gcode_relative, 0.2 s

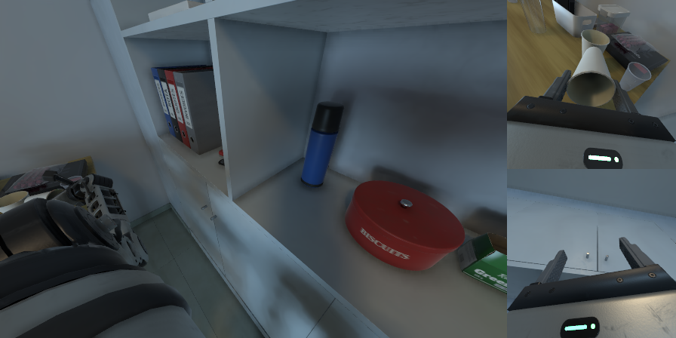R 83 -425 902, 23 -2 97, -50 -86 10, 97. L 17 844 114, -53 76 -38, 82 57 -1, 72. Base. Head 38 35. Camera 109 54 536, 65 50 -57, 62 -79 0

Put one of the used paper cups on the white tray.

T2 G91 G1 X-0.4 Y0.4 Z20.7 A0.2 B-0.5 C-0.1 S71.1
